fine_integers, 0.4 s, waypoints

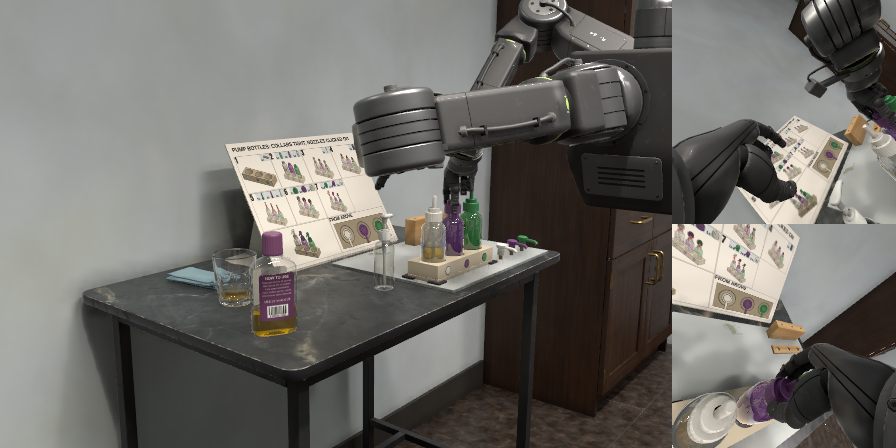R 442 -58 141, 1 0 -100, 66 -75 0, 25, tips 13 20 104, 19 58 105, 5 58 105, -9 36 47, -18 35 43. L 474 141 222, 48 -43 -77, -57 52 -64, 25, tips 6 -21 104, 17 -79 105, 5 -37 53, -9 -36 47, -18 -35 42. Base. Camera -310 1153 397, 65 -73 -20, -75 -66 -1
44248,-5816,14108,29397,11074,130,2507,1254,1993,10414,1924,5758,10531,454,5763,10470,-858,3633,4736,-1838,3519,4293,47442,14110,22179,-10999,24830,-9005,2454,592,-2080,10415,1741,-7852,10481,501,-3735,5259,-872,-3596,4708,-1753,-3498,4243,0,0,0

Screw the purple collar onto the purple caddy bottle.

44235,-5893,13897,29401,10970,84,1167,1396,2746,10332,1881,5276,10449,574,5371,10408,-865,3649,4710,-1812,3537,4267,47458,14097,22178,-10998,24833,-9008,2460,601,-2091,10414,1745,-7842,10482,501,-3737,5253,-902,-3518,4679,-1794,-3498,4237,0,5,1
